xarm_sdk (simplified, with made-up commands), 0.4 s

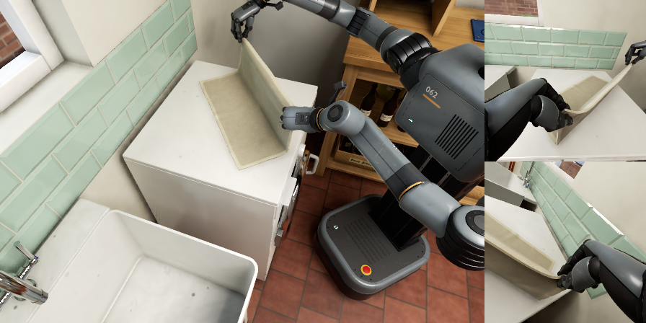R 385 -720 169, 17 0 -99, 98 -7 17, 0, tips 16 35 125, 24 50 125, 6 47 125, -14 43 56. L 419 -258 160, -30 -56 -77, -87 49 -1, 0, tips 16 -37 124, 24 -50 125, 6 -49 125, -14 -43 56. Camera 832 294 825, -24 -56 -80, -91 42 -2
right.set_servo_cartesian([385.2, -720.2, 169.3, 170.5, -0.6, 85.9])
right.set_gripper_position(0)
right.move_thumb(16.2, 35.1, 125.3)
right.move_index(23.7, 50.2, 124.7)
right.move_middle(5.6, 47.2, 124.8)
right.move_ring(-13.5, 42.5, 56.4)
left.set_servo_cartesian([418.9, -257.8, 160.1, -179.1, -39.3, -120.1])
left.set_gripper_position(0)
left.move_thumb(15.5, -37.3, 124.4)
left.move_index(23.7, -49.6, 124.6)
left.move_middle(5.6, -49.3, 124.9)
left.move_ring(-13.5, -42.6, 56.4)

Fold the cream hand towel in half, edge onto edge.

right.set_servo_cartesian([416.9, -721.2, 153.9, 174.1, -0.8, 85.8])
right.move_thumb(21.5, 73.2, 108.2)
right.move_index(22.8, 34.5, 117.8)
right.move_middle(5.6, 33.1, 116.0)
right.move_ring(-13.4, 42.6, 56.3)
left.set_servo_cartesian([447.8, -258.7, 145.1, -188.3, -41.9, -114.1])
left.move_thumb(21.2, -70.6, 108.8)
left.move_index(21.8, -32.4, 117.1)
left.move_middle(5.6, -34.4, 115.8)
left.move_ring(-13.3, -41.8, 57.1)
